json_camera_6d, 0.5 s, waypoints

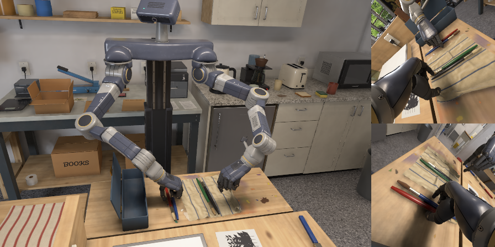R -58 310 1100, -5 90 44, 97 -6 22, 29, tips 15 17 124, 15 77 125, 6 44 74, -10 40 66, -21 39 59. L 171 263 1056, -5 90 44, 96 -7 26, 24, tips 15 -19 124, 15 -74 126, 7 -43 74, -10 -40 66, -21 -39 59. Base. Camera 777, 5 -90 -44
{"right": {"position": [-0.058, 0.310, 1.100], "rotation": [-0.220, -0.437, 0.872, 0.974, -0.056, 0.218], "gripper": 0.029, "thumb": [0.015, 0.017, 0.124], "index": [0.015, 0.077, 0.125], "middle": [0.006, 0.044, 0.074], "ring": [-0.010, 0.040, 0.066], "little": [-0.021, 0.039, 0.059]}, "left": {"position": [0.171, 0.263, 1.056], "rotation": [-0.264, -0.438, 0.859, 0.963, -0.070, 0.260], "gripper": 0.024, "thumb": [0.015, -0.019, 0.124], "index": [0.015, -0.074, 0.126], "middle": [0.007, -0.043, 0.074], "ring": [-0.010, -0.040, 0.066], "little": [-0.021, -0.039, 0.059]}, "base": [0.000, 0.000, 0.000]}

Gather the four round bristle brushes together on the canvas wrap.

{"right": {"position": [-0.059, 0.311, 1.100], "rotation": [-0.221, -0.436, 0.872, 0.974, -0.056, 0.218], "gripper": 0.018, "thumb": [0.015, 0.024, 0.124], "index": [0.015, 0.070, 0.125], "middle": [0.006, 0.044, 0.074], "ring": [-0.010, 0.040, 0.066], "little": [-0.021, 0.039, 0.059]}, "left": {"position": [0.171, 0.263, 1.056], "rotation": [-0.264, -0.438, 0.859, 0.963, -0.071, 0.260], "gripper": 0.025, "thumb": [0.015, -0.020, 0.124], "index": [0.015, -0.074, 0.126], "middle": [0.007, -0.044, 0.074], "ring": [-0.010, -0.040, 0.066], "little": [-0.021, -0.039, 0.060]}, "base": [0.000, 0.000, 0.000]}
